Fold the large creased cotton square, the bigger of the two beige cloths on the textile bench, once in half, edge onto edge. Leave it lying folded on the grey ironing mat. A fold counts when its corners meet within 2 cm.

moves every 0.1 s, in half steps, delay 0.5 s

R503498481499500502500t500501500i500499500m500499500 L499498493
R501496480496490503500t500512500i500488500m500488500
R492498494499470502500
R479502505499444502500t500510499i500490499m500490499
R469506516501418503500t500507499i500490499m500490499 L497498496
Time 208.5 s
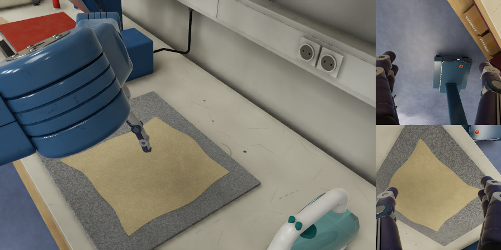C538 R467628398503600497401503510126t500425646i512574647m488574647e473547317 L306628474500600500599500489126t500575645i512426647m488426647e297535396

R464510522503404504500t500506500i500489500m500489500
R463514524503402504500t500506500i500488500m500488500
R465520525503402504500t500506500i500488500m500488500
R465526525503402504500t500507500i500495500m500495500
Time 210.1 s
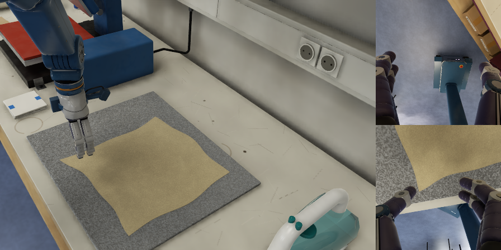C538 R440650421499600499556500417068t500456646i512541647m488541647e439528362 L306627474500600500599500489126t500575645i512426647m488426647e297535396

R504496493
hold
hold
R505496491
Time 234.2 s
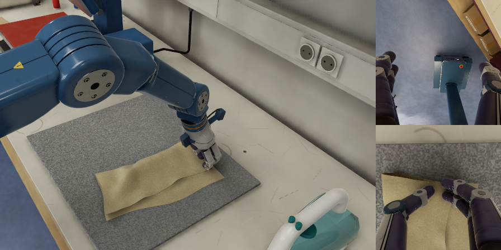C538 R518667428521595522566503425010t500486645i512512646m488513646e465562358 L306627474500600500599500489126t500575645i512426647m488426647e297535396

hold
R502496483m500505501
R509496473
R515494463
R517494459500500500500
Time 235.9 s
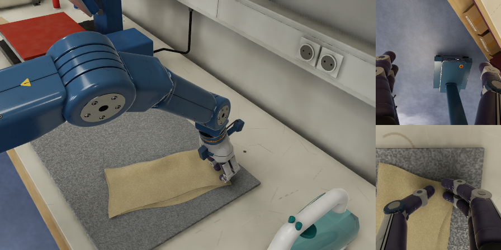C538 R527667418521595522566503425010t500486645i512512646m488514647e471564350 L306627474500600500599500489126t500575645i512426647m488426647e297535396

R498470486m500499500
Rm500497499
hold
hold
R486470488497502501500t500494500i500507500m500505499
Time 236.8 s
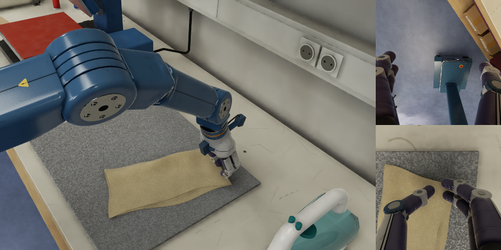C538 R527663418521595522566503425010t500486645i512512646m488514647e471562347 L306627474500600500599500489126t500575645i512426647m488426647e297535396

R415446512490502506500t500468500i500534499m500534499
R412456513491502509500t500481500i500523499m500523499
R410462512491500509500
R408468513491500509500t500496499
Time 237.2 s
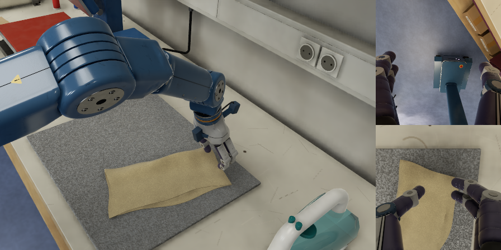C538 R521653420519596520566503425052t500464646i512534647m488534647e471557344 L306627474500600500599500489126t500575645i512426647m488426647e297535396

R409474514493502510500
R407476519493502510500
R405480523491500509500
R405484523491500509500
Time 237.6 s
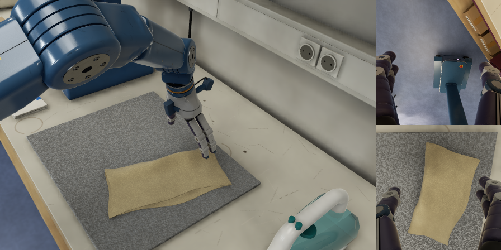C538 R503643425514598514566501425126t500428646i512573646m488572647e467547345 L306627475500600500599500489126t500575645i512426647m488426647e297535396

R411488519494500508500
R442492508
hold
hold
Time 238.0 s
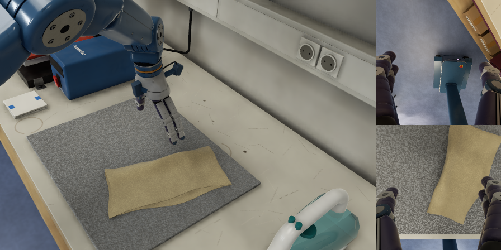C538 R484638431509599509566501425126t500425645i512574646m488574646e458539352 L306627474500600500599500489126t500575645i512426647m488426647e297535396

R505498491
hold
hold
hold
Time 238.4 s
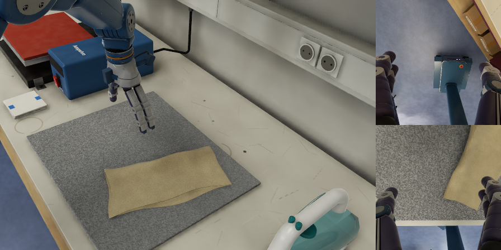C538 R468636435505600505566500425126t500425645i512574646m488574646e448534360 L305627475500600500599500489126t500575645i512426647m488426647e297535396

hold
hold
hold
hold
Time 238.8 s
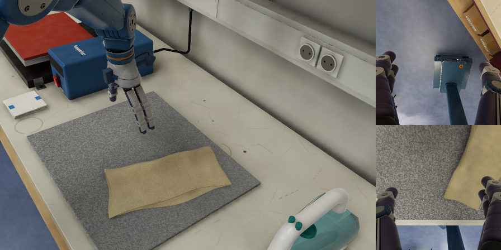C538 R469636435504600505566501425126t500425645i512574646m488574646e448534360 L306627474500600500599500489126t500575645i512426647m488426647e297535396

hold
hold
hold
hold
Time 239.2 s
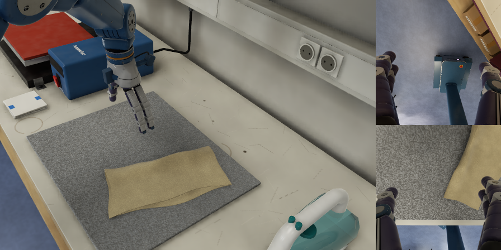C538 R468636435504600505566501425126t500425645i512574646m488574646e448534360 L306627474500600500599500489126t500575645i512426647m488426647e297535396

hold
hold
hold
hold
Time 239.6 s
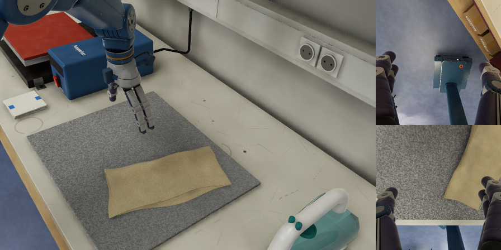C538 R468636435504600505566501425126t500425645i512574646m488574646e448534360 L306627474500600500599500489126t500575645i512426647m488426647e297535396

hold
hold
hold
hold
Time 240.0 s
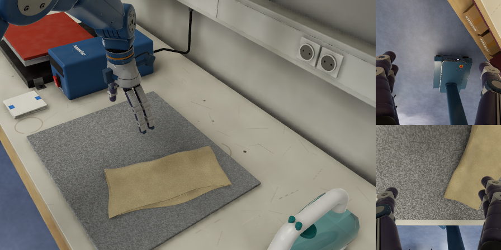C538 R468636435504600505566501425126t500425645i512574646m488574646e448534360 L306627474500600500599500489126t500575645i512426647m488426647e297535396

done
